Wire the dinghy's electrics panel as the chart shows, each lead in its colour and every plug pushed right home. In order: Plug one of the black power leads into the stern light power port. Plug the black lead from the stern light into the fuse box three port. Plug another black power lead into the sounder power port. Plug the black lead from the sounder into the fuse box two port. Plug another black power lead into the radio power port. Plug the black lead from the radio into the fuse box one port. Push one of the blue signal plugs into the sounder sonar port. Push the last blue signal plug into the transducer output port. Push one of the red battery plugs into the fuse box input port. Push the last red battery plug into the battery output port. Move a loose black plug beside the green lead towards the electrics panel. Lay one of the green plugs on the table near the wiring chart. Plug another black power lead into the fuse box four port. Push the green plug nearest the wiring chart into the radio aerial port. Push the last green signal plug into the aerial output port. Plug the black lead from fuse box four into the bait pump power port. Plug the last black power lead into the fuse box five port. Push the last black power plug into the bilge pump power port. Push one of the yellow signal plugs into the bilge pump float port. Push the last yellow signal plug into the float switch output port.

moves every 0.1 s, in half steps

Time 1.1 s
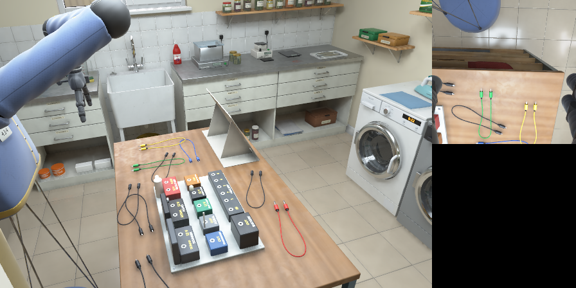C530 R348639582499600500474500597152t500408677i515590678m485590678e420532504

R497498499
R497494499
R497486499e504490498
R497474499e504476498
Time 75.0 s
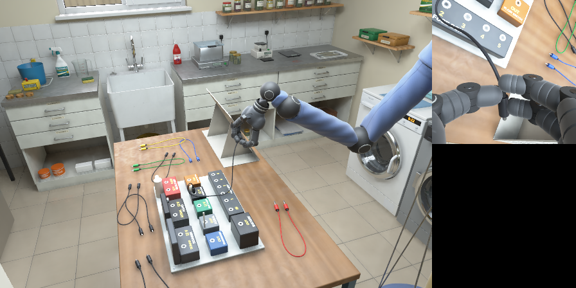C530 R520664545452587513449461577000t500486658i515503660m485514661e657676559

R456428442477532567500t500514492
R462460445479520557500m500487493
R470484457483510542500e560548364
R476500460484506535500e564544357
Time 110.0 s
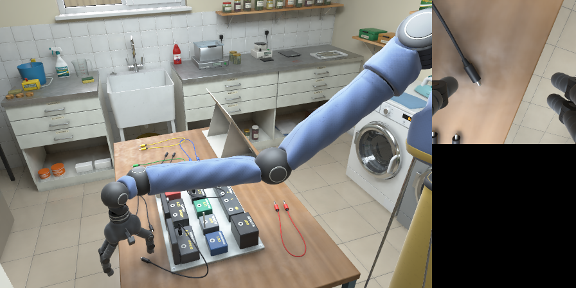C530 R424708432499600500415499447112t500432677i515567678m485567678e545642463

R520472510500472500500t500510500i500488500m500489500
R517480512500468500500t500505500i500488500m500489500
R514482511501468502500t500503500i500488500m500489500
R516484510501468502500t500504500i500488500m500489500
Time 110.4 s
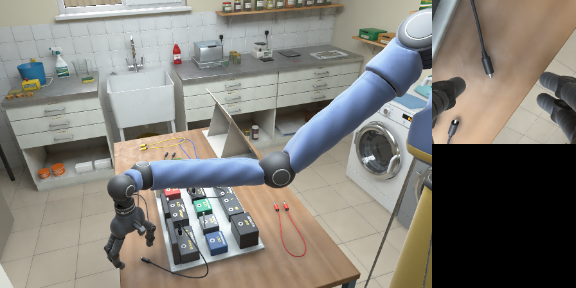C530 R427704434497600499430498428091t500439677i515552678m485554678e548645461

R515482508501470502500t500507500i500488494m500488496
R518484509501470502500t500509500i500488488m500488490
R516482510501468502500t500509500i500487483m500488486
R513484509501470502500t500511494i500489487m500488485
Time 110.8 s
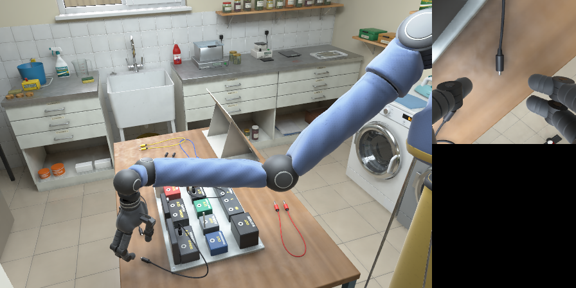C530 R430702437496600498449496414065t500449677i515536664m485538667e550647459

R511486508501476502500t500512489i500490493m500489491
R509490505503486501500t500512485i500490498m500490496
R506492499502496499500t500512487i500494500m500494499
Rt500509492i500495500m500494499
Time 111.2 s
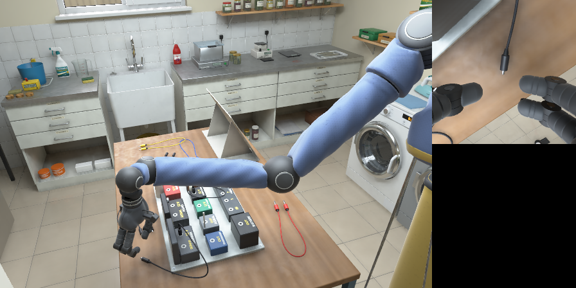C530 R431701438495600499457497410039t500465661i515526660m485527661e550647457

Rt500507497i500497500
Rt500505499m500497500
Rt500505500
R504494500t500505500m500499500
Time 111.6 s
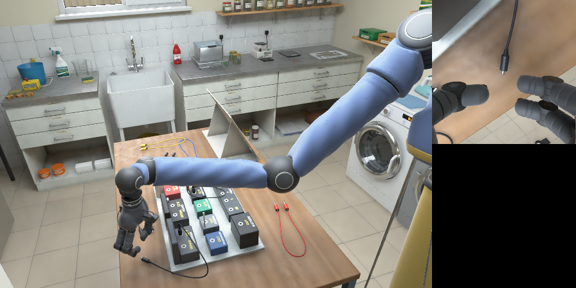C530 R431701438495600499457497410029t500472659i515523660m485524660e550647457

Rt500505499i500499499m500499499
R506494499t500502500i500500499m500499500
Rt500501499i500498499m500498499
Rt500500501i500500501m500500501
R503494501
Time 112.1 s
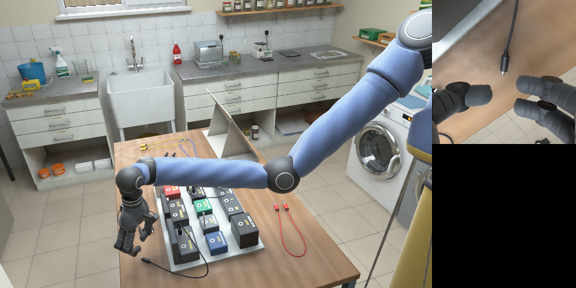C530 R431701438495600499457497410025t500475658i515523660m485523660e551647457

R510504497
R522524489501502497500
R530542483502504495500
R531548482502504495500
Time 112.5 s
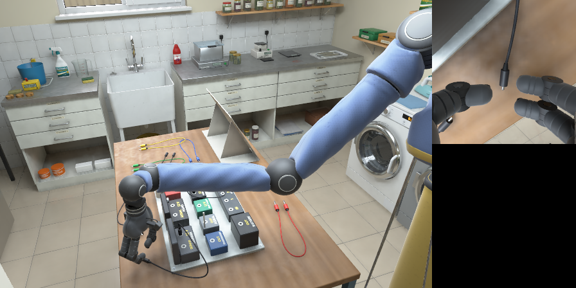C530 R435708435498600500455499411025t500475659i515523660m485523661e553649457

R527544487500502496500
R519536493
R512528497
R506524499
